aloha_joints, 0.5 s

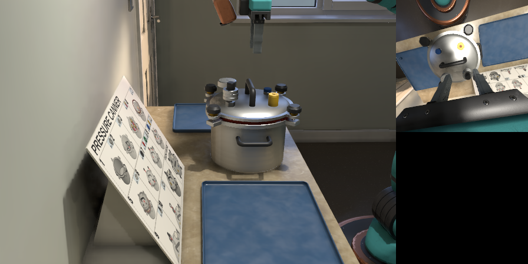R joints -4 -5 81 0 104 8, 572 31 1193, 0 0 -100, 8 100 0, 50. Camera 820 1115 1439, -9 -91 -40, -100 9 0
[-0.062, -0.092, 1.407, -0.001, 1.822, 0.137, 0.46]

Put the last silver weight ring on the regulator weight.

done
